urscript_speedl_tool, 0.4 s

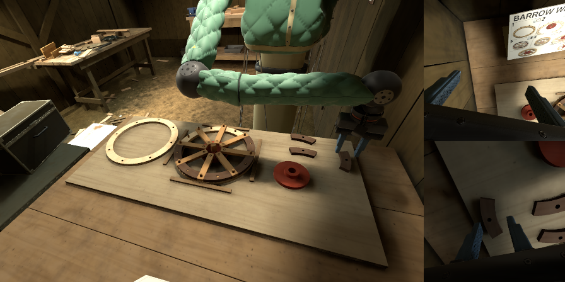R 388 463 458, -1 100 0, -91 -1 41, 42. L 276 101 36, -6 98 -19, -79 7 61, 110. Camera 531, -6 64 76, 100 9 0

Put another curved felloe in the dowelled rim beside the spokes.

speedl(in_tool([-0.012, -0.025, 0.033, 0.00, 0.00, -0.02]), a=5) # right
rq_move(158) # right
speedl(in_tool([0.000, 0.001, -0.001, 0.00, 0.00, 0.00]), a=5) # left
rq_move(0) # left
